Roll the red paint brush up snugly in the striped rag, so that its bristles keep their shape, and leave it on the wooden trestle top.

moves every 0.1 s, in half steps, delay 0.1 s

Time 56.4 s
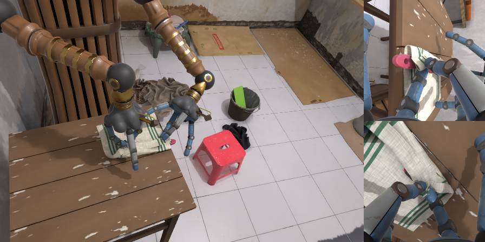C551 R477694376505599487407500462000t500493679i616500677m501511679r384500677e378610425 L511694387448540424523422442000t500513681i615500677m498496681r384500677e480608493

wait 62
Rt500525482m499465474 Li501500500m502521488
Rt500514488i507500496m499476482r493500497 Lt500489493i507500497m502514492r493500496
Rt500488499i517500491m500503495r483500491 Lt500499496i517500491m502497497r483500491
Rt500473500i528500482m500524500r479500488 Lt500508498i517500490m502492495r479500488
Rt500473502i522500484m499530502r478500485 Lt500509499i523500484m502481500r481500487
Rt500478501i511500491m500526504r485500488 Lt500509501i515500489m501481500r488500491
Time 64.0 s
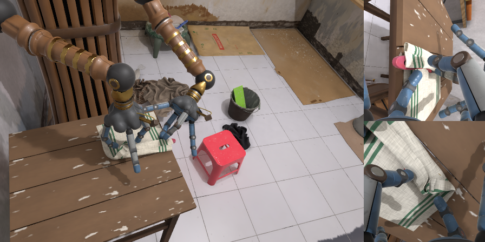C551 R477694376505599487407500463060t500460679i637500665m500540679r356500659e378610425 L513694388448542426524424440024t500522679i644500660m500478679r359500662e480608493

R498488500 L524486512517500507500m500500501r497500497
R498484500i506500495 L522488512519500509500m500502500r497500497
R496480499i505500496 L521490509518502511500m500503499r497500497
R496478501i505500496 L523492510520502513500r497500497
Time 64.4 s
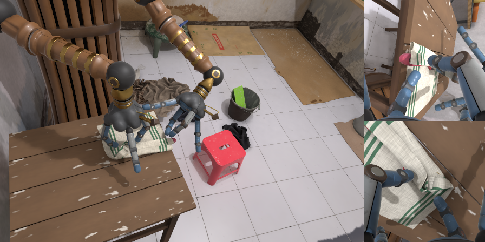C551 R477691376505599487407500463060t500460679i642500661m500540679r356500659e378610425 L518691391445548432529434430025t500522679i644500660m500477680r361500664e482609490

R496478501 L523492508524504516500
R498476500498500498500 L523494506525504518500
R496474499494500497500 L524496502525504518500
R496474497492500497500i502500498 L522496502525506518500r494500495
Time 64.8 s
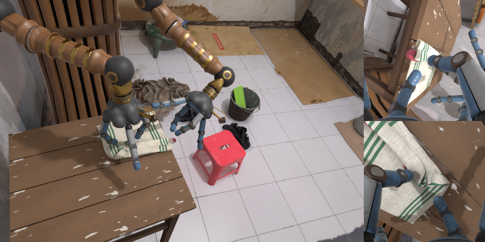C551 R477686376506599486407500463060t500460679i644500659m500540679r356500659e376610427 L524690393437551441536452420024t500522679i644500660m500478679r363500665e487610478

R496474497490500496500 L518496499525506518500
R497474493490500496500 L517496497526504516500
R497474493492500497500i503500497 L515496496524504516500r495500496
R499476492492500499500 L513498494522506516500r495500496
